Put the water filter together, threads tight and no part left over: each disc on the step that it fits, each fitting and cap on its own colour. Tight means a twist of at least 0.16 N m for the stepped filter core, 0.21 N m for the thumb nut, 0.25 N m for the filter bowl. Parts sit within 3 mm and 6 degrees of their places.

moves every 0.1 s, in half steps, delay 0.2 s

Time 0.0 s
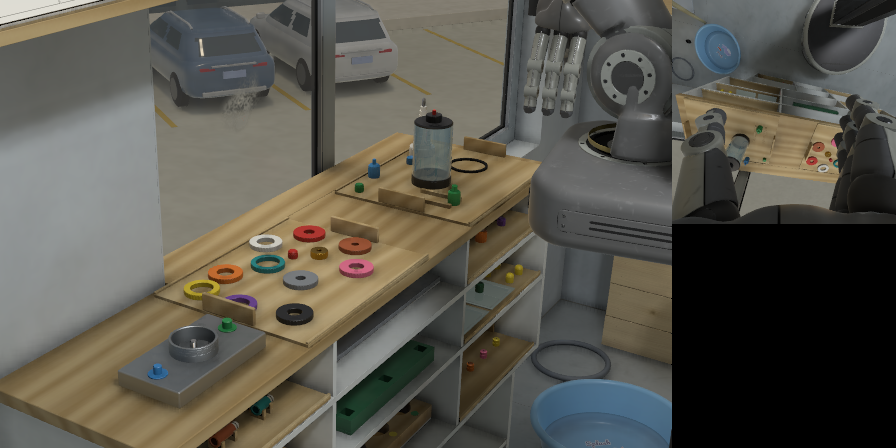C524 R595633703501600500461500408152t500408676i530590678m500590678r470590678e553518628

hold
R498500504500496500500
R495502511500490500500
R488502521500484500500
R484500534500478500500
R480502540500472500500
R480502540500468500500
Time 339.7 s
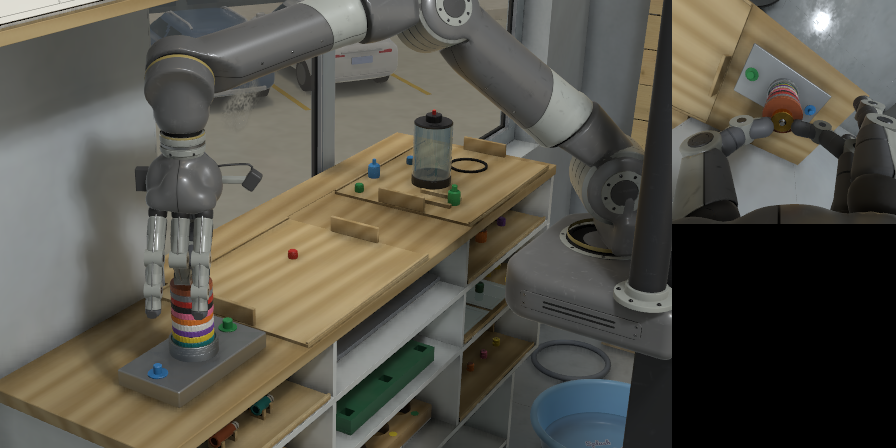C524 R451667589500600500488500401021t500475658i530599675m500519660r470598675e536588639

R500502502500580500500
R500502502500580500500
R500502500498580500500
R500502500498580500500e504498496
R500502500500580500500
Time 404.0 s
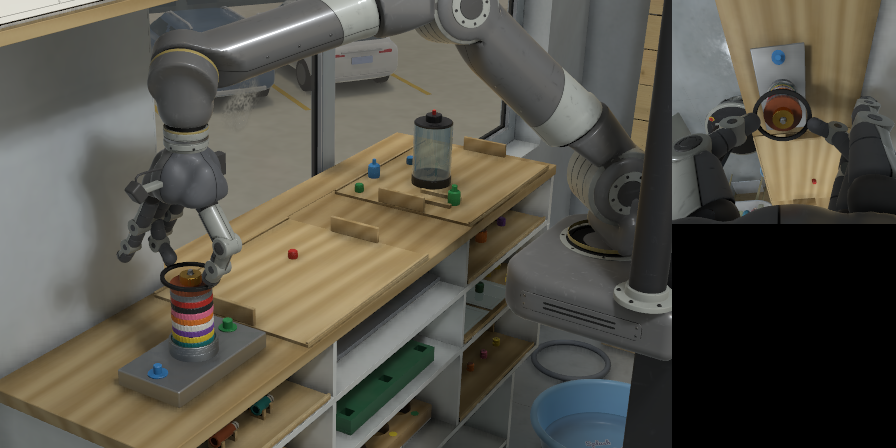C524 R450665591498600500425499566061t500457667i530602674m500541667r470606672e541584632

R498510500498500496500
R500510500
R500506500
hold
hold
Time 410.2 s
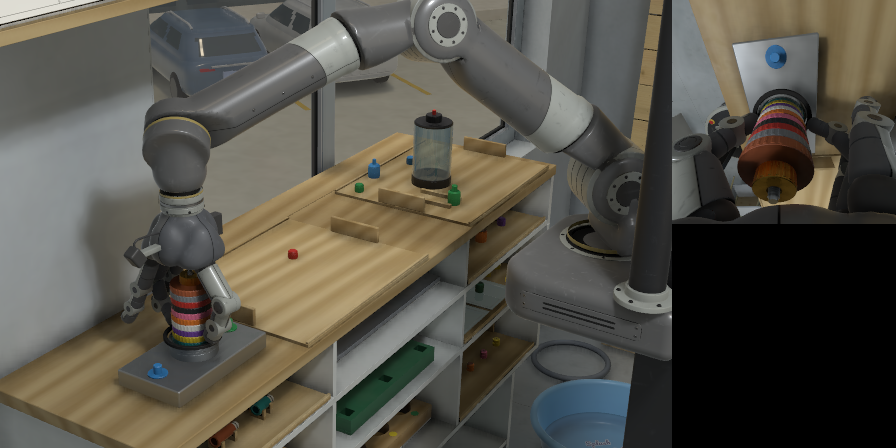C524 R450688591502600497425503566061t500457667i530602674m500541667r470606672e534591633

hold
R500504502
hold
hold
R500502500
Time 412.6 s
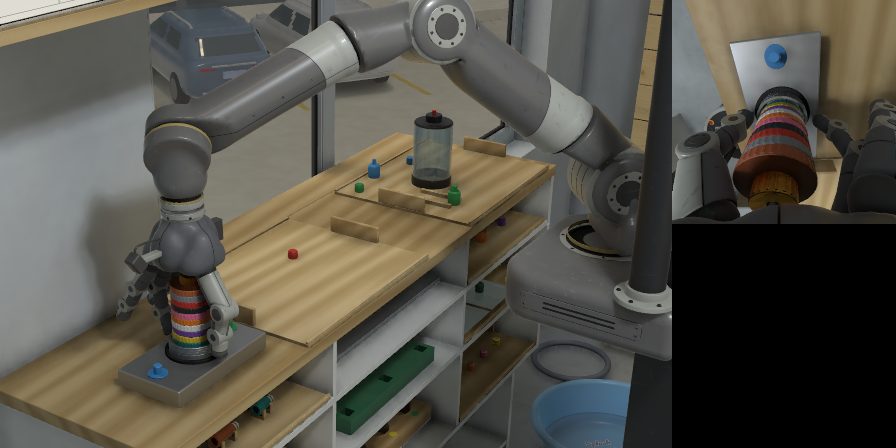C524 R450690591502600497425503566081t500446677i530616665m500550678r470617664e534592633

Rr500505496
Ri500501499r500504496
hold
Ri500502498
Rr500501499
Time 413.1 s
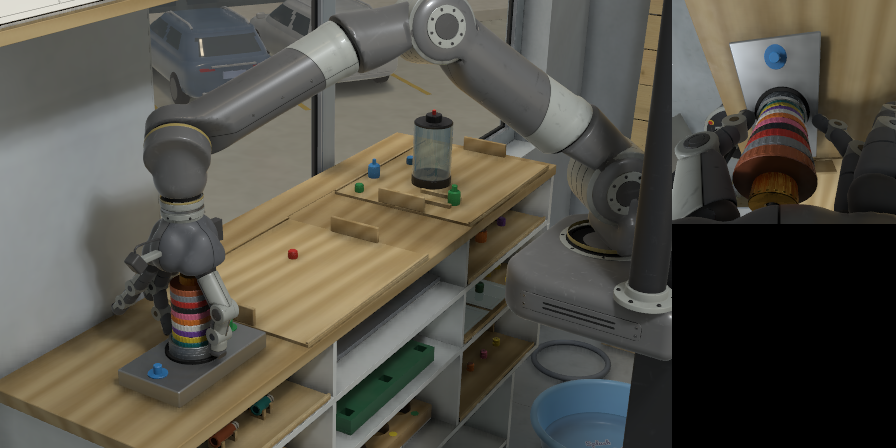C524 R450690591502600497425503566078t500448676i530623659m500550678r470624658e534592633

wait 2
R500490500t500492500i500503497m500508500
R498480500t500483500m500517500
R500468504502500502500t500477500m500524500
R505462508t500475500m500526499
R511460511t500483500m500518499
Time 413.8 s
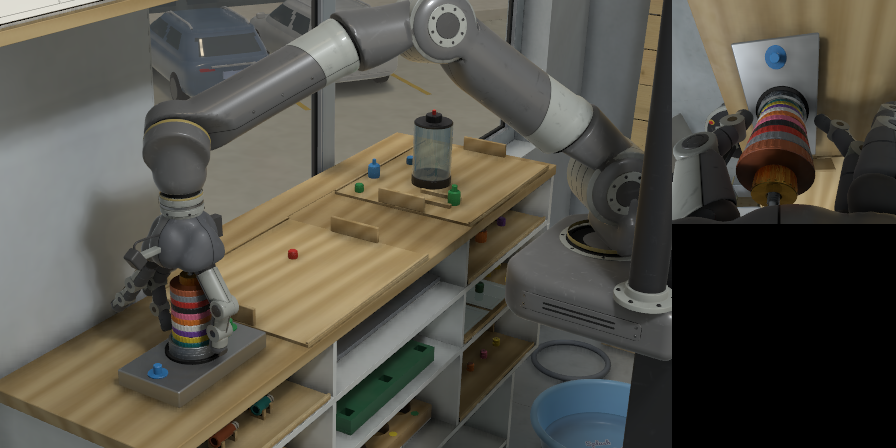C524 R450688591502600497425503566091t500442676i530623659m500557679r470625656e534592633

R518468518t500489500
R530480531t500492499
R539488544502500502500e536460532
R548492555t500498499
R554494564
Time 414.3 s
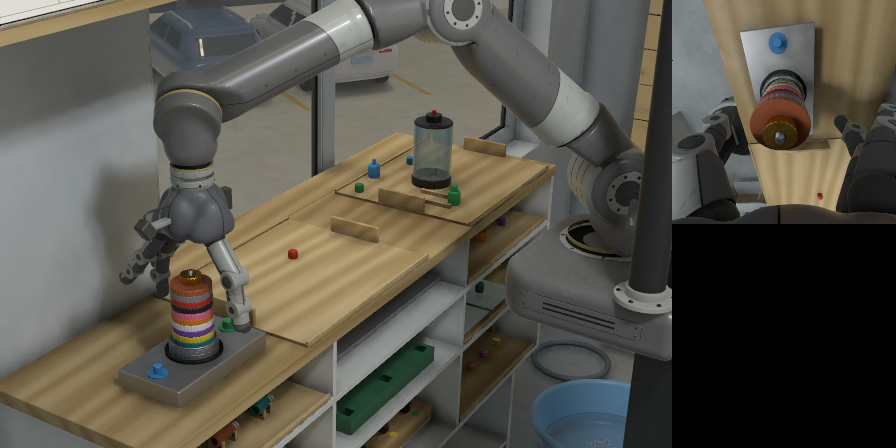C524 R454680596501600498425502566141t500417676i530622659m500582678r470625656e540585635

R554498572500500500500
R555500578500498500500
R552500583
R546498585502496500500
R544498588
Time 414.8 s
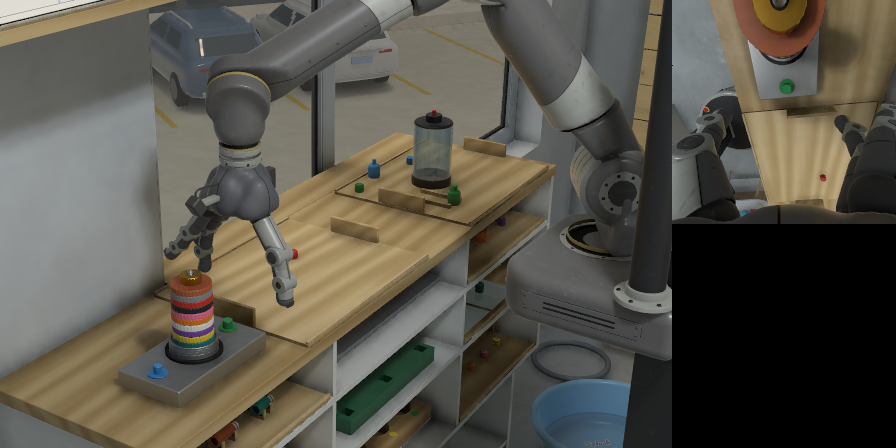C524 R469679617499600499424500565143t500416676i530622659m500582678r470625656e557570647

R544498592500496498500
R547500595500496498500
R549504593
R548504589502498498500
R546504589502496498500
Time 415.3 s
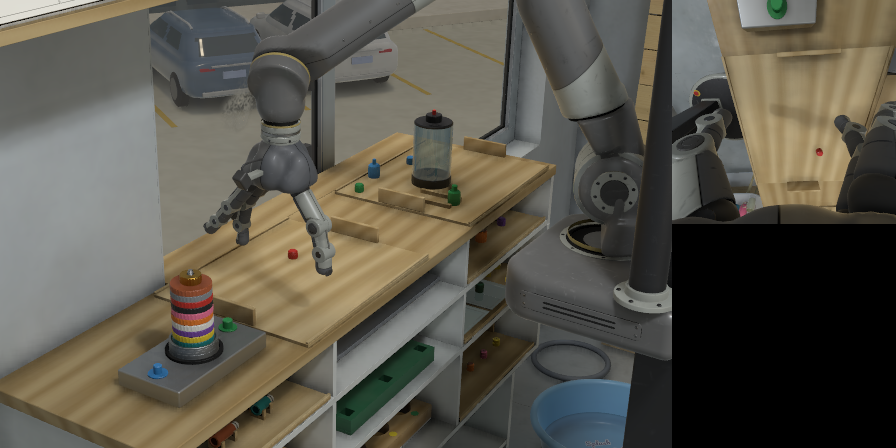C524 R480678640499600499422500562143t500416675i530622659m500582678r470625656e568565653

R546504587500496500500
R548500587500496500500
R548498587
R544500586502498498500
R542502588502496498500
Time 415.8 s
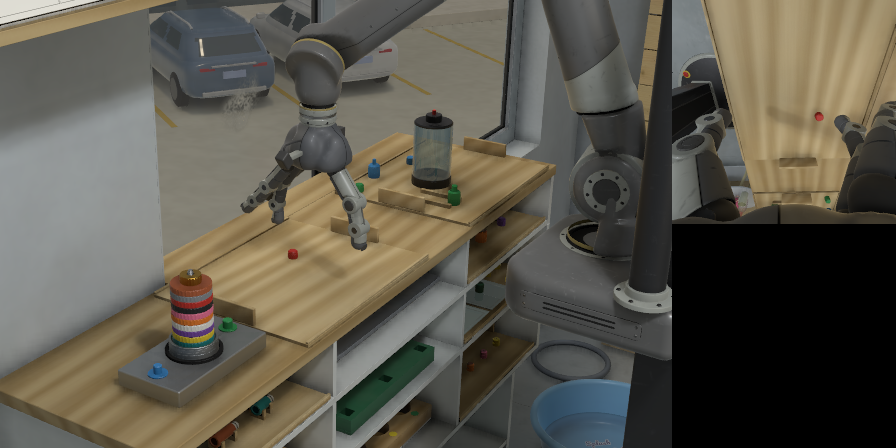C524 R495679667499600499419500559143t500415675i530622659m500582678r470625656e581561657

R542502590500496500500
R543504594500498500500
R543504594502496498500
R542504592
R544504588500498500500
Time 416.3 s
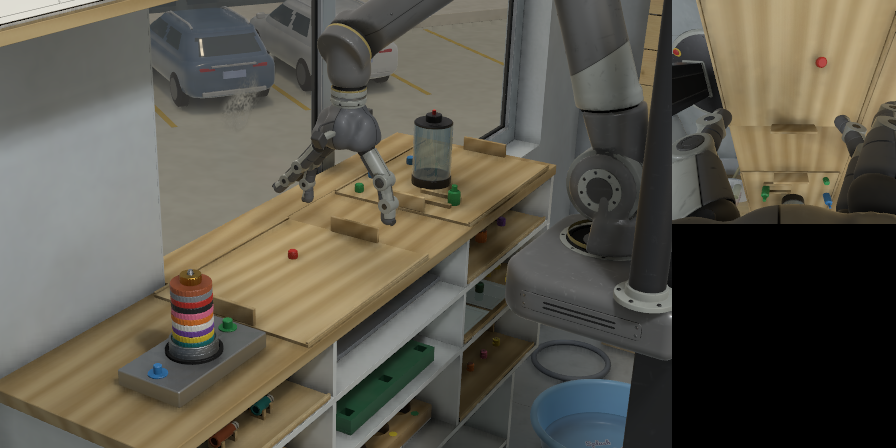C524 R505680690499600499418500557143t500415675i530622659m500582678r470625656e585560660

R548502589500496500500
R549500593502496500500
R545500594
R545502594502498500500
R544502590500496500500
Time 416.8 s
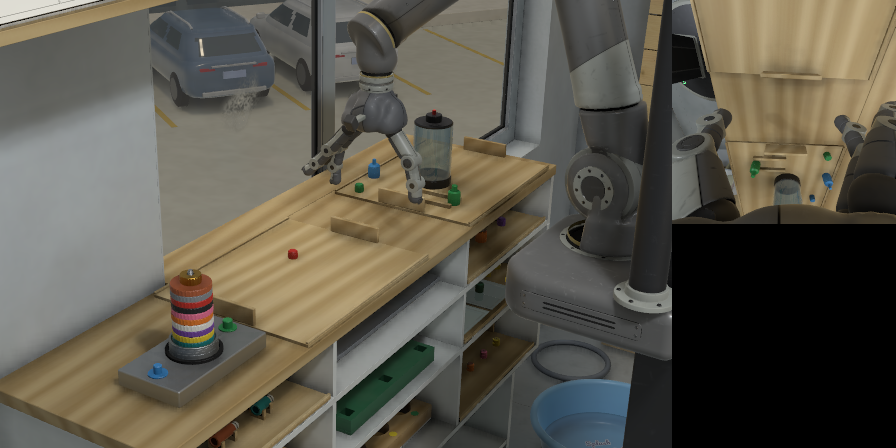C524 R518681716500600499415500553143t500415675i530622659m500582678r470625656e586561666

R544498586500496500500
R546500587
R546502587502498500500
R543502580
R540502572502498500500
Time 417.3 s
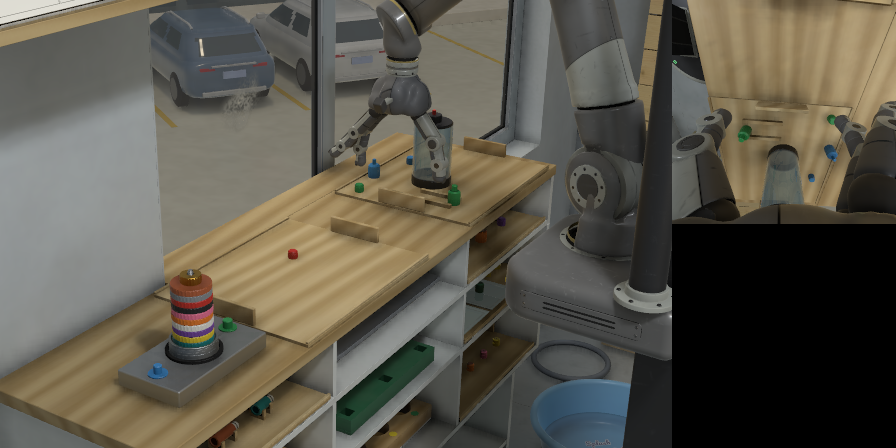C524 R530681741499600499414500551143t500415675i530622659m500582678r470625656e585563675

R538502566
R535504560
R530502553
R525500543
R520500534
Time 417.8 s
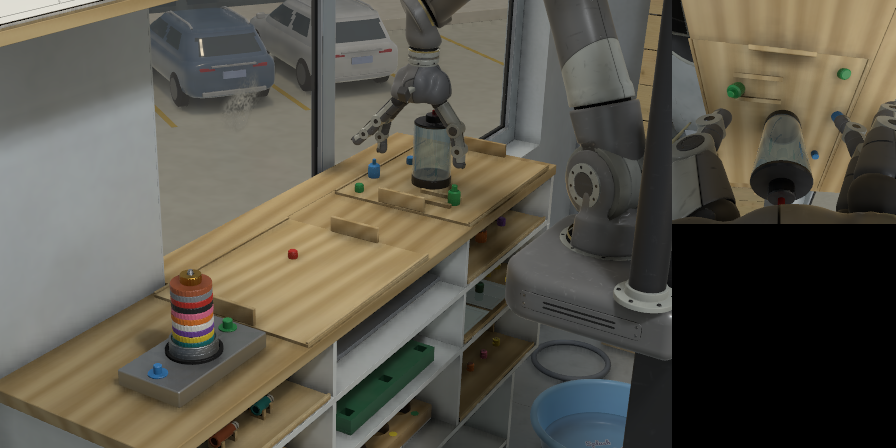C524 R542682763500600499413500550143t500415675i530622659m500582678r470625656e585568687

R515500530
R513500525
R512502519
R509500511
R505498508
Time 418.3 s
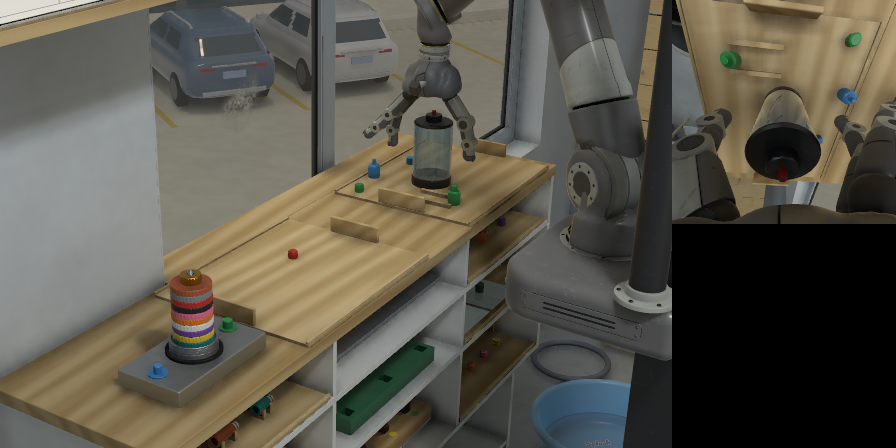C524 R546682771500600499413500549143t500415675i530622659m500582678r470625656e585570691

R502498504
hold
hold
hold
Rt500498500i500499501m500501500r500495504
Rt500496501i500488509m500504500r500484512
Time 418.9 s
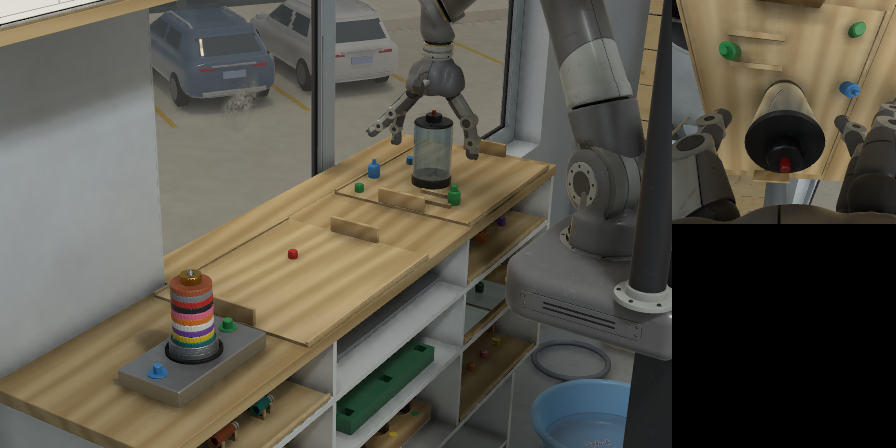C524 R548682773500600500413500550143t500415675i530622659m500582678r470625656e585570692

Rt500494501i500476516m500506501r500473518
Rt500494500i500476515m500506500r500472517
Rt500496500i500479510m500504500r500479511
Ri500488505r500489505
hold
hold
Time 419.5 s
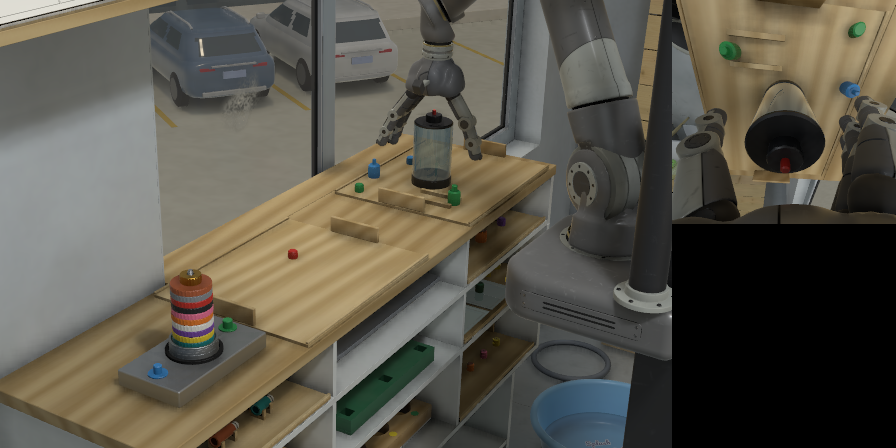C524 R548682773500600500413500550152t500408676i530594677m500590678r470593677e585570692

R498500502t500504500i500495500m500495500r500495500
R496498502t500505500i500494500m500494500r500494500
Ri500495500m500495500r500495500
Rt500504500i500495500m500495500r500495500
Rt500504500i500495500m500495500r500495500
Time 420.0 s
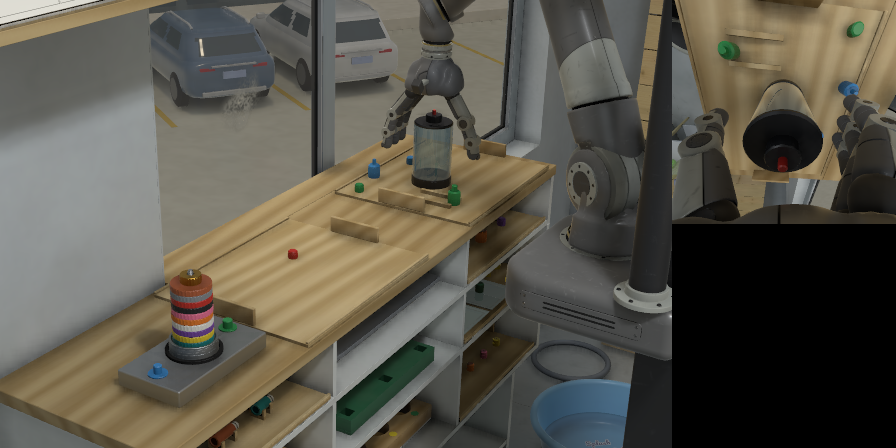C524 R547681773500600500413500550150t500411676i530586678m500585678r470586678e585571692

Ri500495500m500495500r500495500
Rt500503500i500495500m500496500r500495500
Rt500503500i500495500m500496500r500495500
Rt500503500i500495500m500496500r500495500
Rt500503500i500495500m500496500r500495500
Rt500504500i500495500m500496500r500495500
Rt500504499i500495500m500496500r500495500
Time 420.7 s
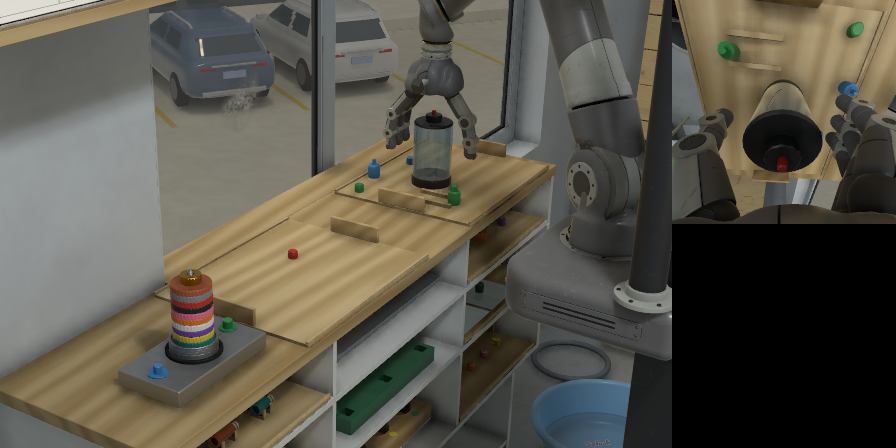C524 R547681773500600500413500550135t500418676i530576678m500576678r470575678e585571692

Rt500504499i500495500m500496500r500495500
Rt500504499i500495500m500496500r500495500
Rt500504500i500495500m500495500r500495500
Rt500505500i500495500m500495500r500495500
Rt500505500i500495500m500495500r500495500
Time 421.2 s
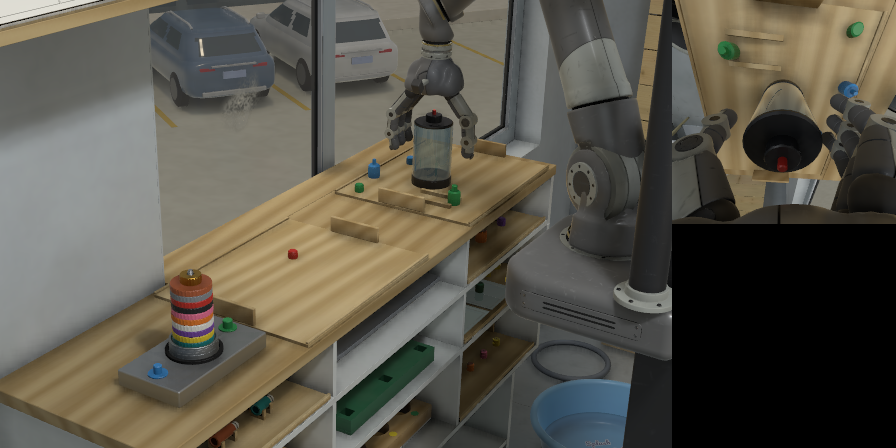C524 R547681773500600500413500550123t500424676i530568678m500570678r470568678e585571692

Rt500505500i500495500m500495500r500495500
Rt500505500i500495500m500495500r500495500
Rt500505500i500495500m500495500r500495500
Rt500505500i500495500m500495500r500495500
Rt500505500i500495500m500495500r500495500
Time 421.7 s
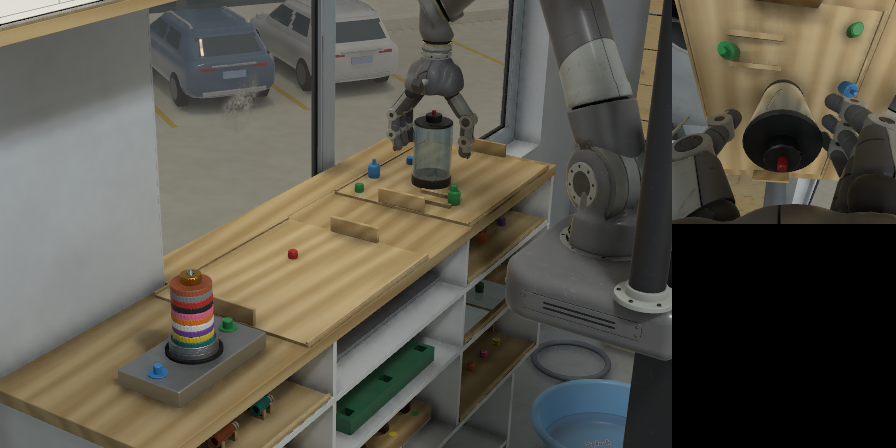C524 R547681773500600500413500550110t500430676i530561678m500563678r470561678e585571692

Rt500505500i500495500m500495500r500495500
Rt500505500i500495500m500495500r500495500
Rt500506500i500495500m500495500r500495500
Rt500506500i500495500m500495500r500495500
Rt500505500i500495500m500495500r500495500
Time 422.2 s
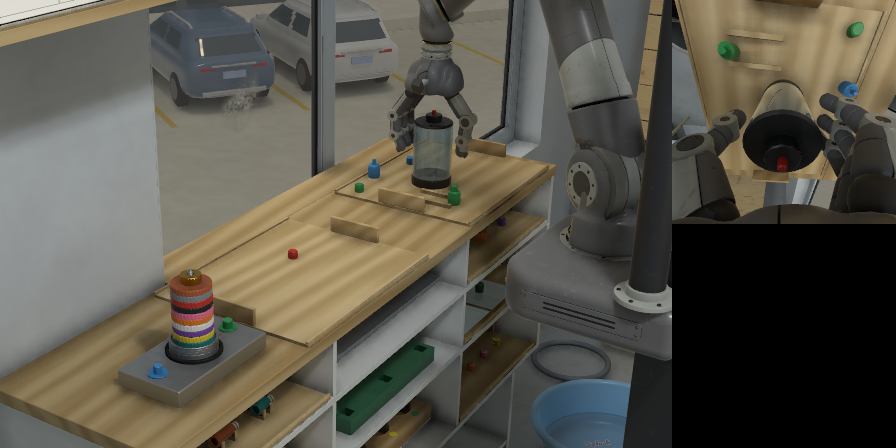C524 R547681773500600500413500550095t500437676i530553678m500555678r470553678e585571692

Rt500505500i500495500m500495500r500495500
Rt500505500i500495500m500495500r500495500
Rt500505500i500495500m500495500r500495500
Rt500505500i500495500m500495500r500495500
Rt500505500i500495500m500495500r500495500
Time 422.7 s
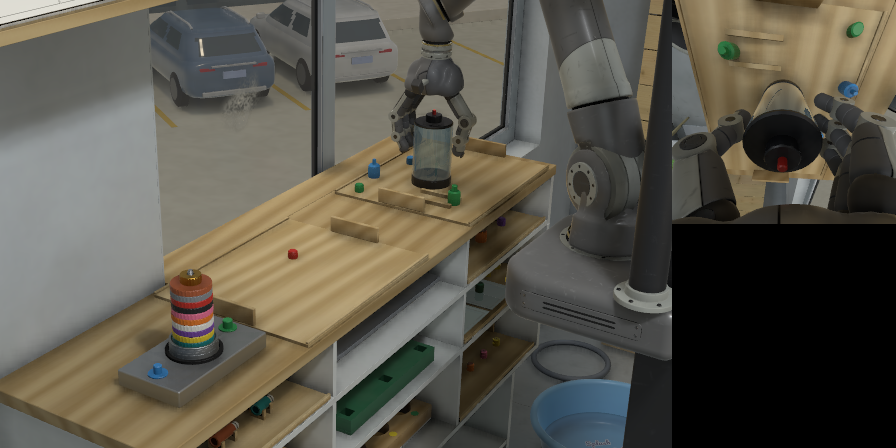C524 R547681773500600500413500550082t500443676i530547678m500549678r470547678e585571692

Rt500505500i500495500m500499500r500495500
Rt500505500i500495500m500501500r500495500
Rt500499500i500495500r500495500
Rt500499500i500495500r500495500
Ri500495500r500495500
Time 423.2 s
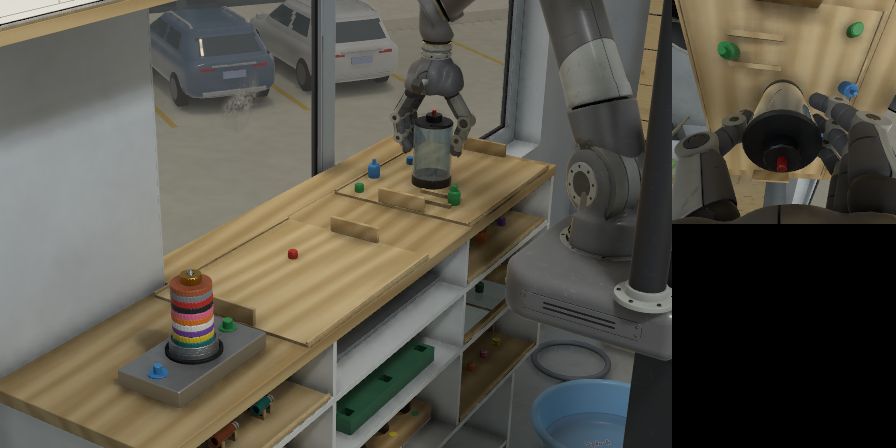C524 R547681773500600500413500550075t500449676i530539678m500547678r470539678e585571692

Ri500495500r500495500
Ri500501500r500495500
Rt500502500i500499500m500499500r500499500
Rt500508499i500497499m500496499r500498499
Rt500514499i500493499m500493500r500495499
Rt500517498i500492498m500492499r500493498
R500500500t500515498
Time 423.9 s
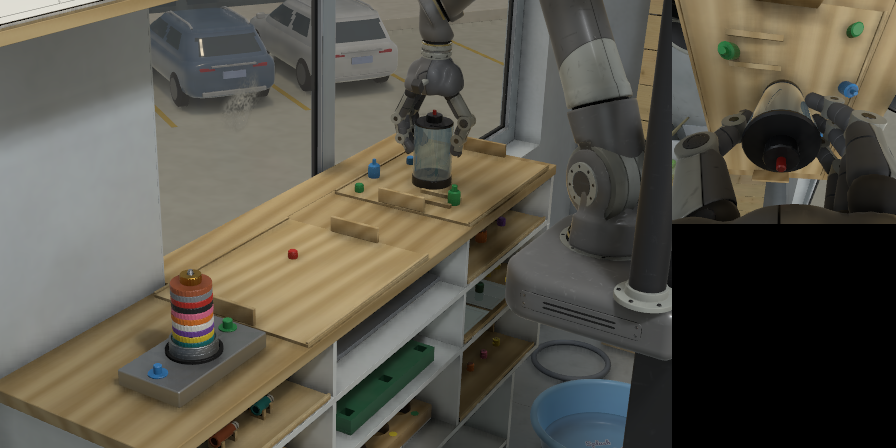C524 R547681773500600500413500550072t500450676i530535678m500545678r470534678e585571692

Rt500516498i500491498m500492499r500491498
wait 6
R498492500
R498480500
R498466500
R498452498
R497440494500498500500
R494434487500496500500
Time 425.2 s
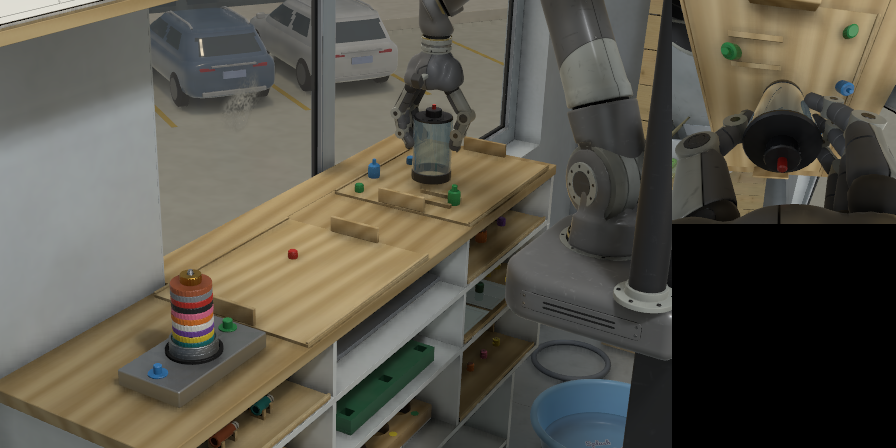C524 R547677773499600500413500550072t500450676i530535678m500545678r470534678e586570691

R487440475500492500500
R482452464500488500500
R474466447500482502500
R466476429502478504500
R461482418502474504500
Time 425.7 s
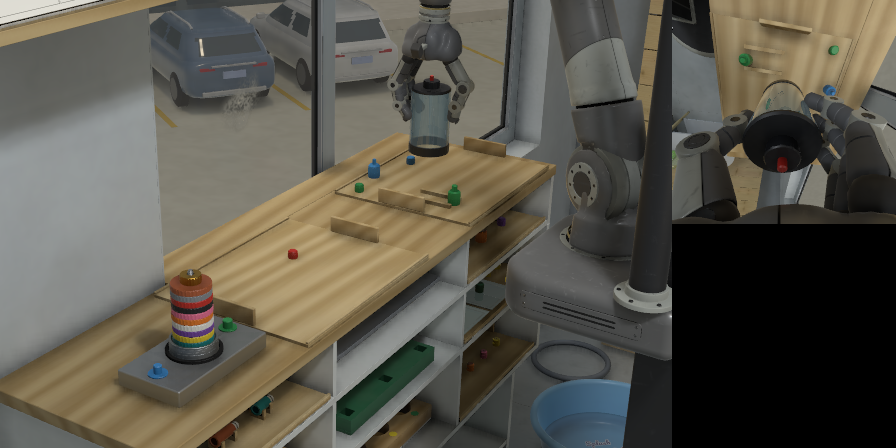C524 R543661767499600500410499543072t500450676i530535678m500545678r470534678e589564680

R456484416502472502500
R456486416502472502500
R458486416502472504500
R460486416502472504500
R460486416502472504500
